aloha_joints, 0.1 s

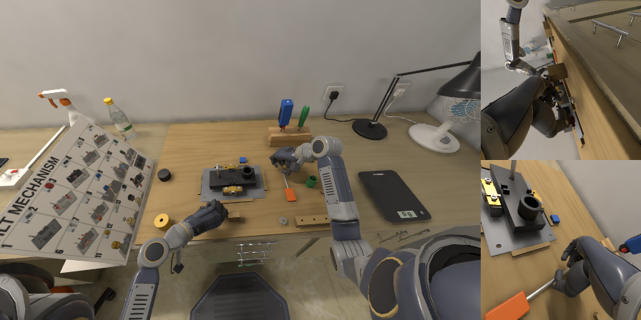R joints 38 29 -36 91 40 -84 -32, 523 -200 46, -1 2 -100, 79 62 0, 11, tips 18 29 106, 17 66 108, 6 44 74, -10 40 66, -21 39 60. L joints -3 -29 0 118 63 -45 -139, 386 68 43, 88 -9 -48, 5 99 -8, 7, tips 17 -31 106, 18 -63 108, 6 -43 74, -10 -40 66, -22 -39 60. Torso joints 532. Base. Head -4 50. Camera 109 -6 619, 64 -5 -77, -7 -100 0
[-0.057, -0.507, -0.006, 2.062, 1.100, -0.778, -2.423, 0.07, 0.017, -0.031, 0.106, 0.018, -0.063, 0.108, 0.006, -0.043, 0.074, -0.010, -0.040, 0.066, -0.022, -0.039, 0.060, 0.657, 0.514, -0.622, 1.583, 0.698, -1.460, -0.559, 0.11, 0.018, 0.029, 0.106, 0.017, 0.066, 0.108, 0.006, 0.044, 0.074, -0.010, 0.040, 0.066, -0.021, 0.039, 0.060, 0.532, 0.000, 0.000, 0.000, -0.074, 0.871]

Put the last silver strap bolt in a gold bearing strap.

[-0.081, -0.483, 0.036, 2.063, 1.097, -0.859, -2.455, 0.07, 0.017, -0.031, 0.106, 0.017, -0.063, 0.108, 0.006, -0.044, 0.073, -0.010, -0.040, 0.066, -0.021, -0.039, 0.060, 0.657, 0.513, -0.622, 1.582, 0.697, -1.459, -0.559, 0.11, 0.018, 0.029, 0.106, 0.017, 0.065, 0.107, 0.006, 0.044, 0.074, -0.010, 0.040, 0.066, -0.021, 0.039, 0.060, 0.532, 0.000, 0.000, -0.001, -0.074, 0.871]
